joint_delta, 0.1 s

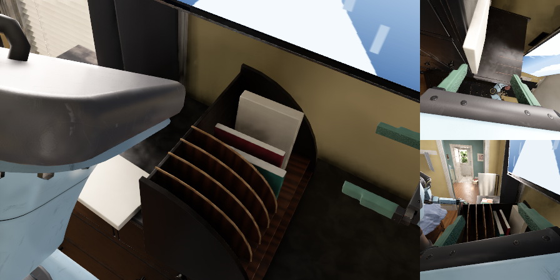R joints 50 40 -3 91 -59 89 -56, 461 -241 1405, 9 99 -12, 96 -5 27, 110. L joints -37 31 24 106 -46 63 -10, 294 331 1054, 63 -78 -1, 1 0 100, 90. Torso joints 460. Camera -2 -213 1812, 62 32 -71, 53 -84 8

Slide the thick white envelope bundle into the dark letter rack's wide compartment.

L504490497489500503488500
